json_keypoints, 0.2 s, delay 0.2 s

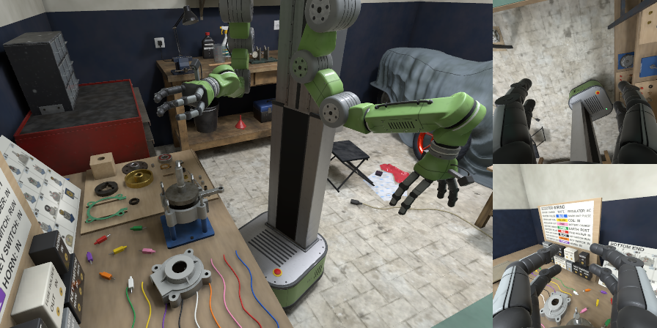R 541 59 399, 96 29 -3, 29 -96 -2, 45, tips 18 -31 147, 18 31 146, -18 31 146, -18 -31 146. L 114 573 156, 0 0 -100, 85 -53 0, 126, tips 18 74 147, 18 -74 147, -18 -74 147, -18 74 147. Base. Camera 864 680 645, -58 -62 -52, -73 69 -1
{"right": {"points": [426.5, 24.0, 402.4, 531.9, 90.0, 399.6, 550.7, 27.4, 398.3], "thumb": [18.1, -30.7, 146.5], "index": [18.4, 30.8, 146.2], "middle": [-18.4, 31.0, 146.4], "ring": [-18.4, -30.6, 146.4]}, "left": {"points": [113.5, 572.9, 276.4, 176.0, 534.9, 156.5, 51.7, 611.6, 156.4], "thumb": [18.4, 74.0, 146.6], "index": [18.4, -74.1, 146.5], "middle": [-18.4, -74.1, 146.5], "ring": [-18.4, 74.1, 146.5]}, "base": [0.0, 0.0, 0.000]}

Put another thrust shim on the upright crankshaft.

{"right": {"points": [422.2, 17.6, 407.5, 533.0, 71.3, 397.4, 545.2, 14.2, 396.3], "thumb": [18.1, -26.7, 146.0], "index": [18.4, 25.3, 145.7], "middle": [-18.4, 25.0, 145.9], "ring": [-18.4, -24.6, 145.9]}, "left": {"points": [113.5, 573.0, 277.0, 176.0, 535.0, 157.1, 51.7, 611.7, 157.0]}, "base": [0.1, 0.0, 0.000]}
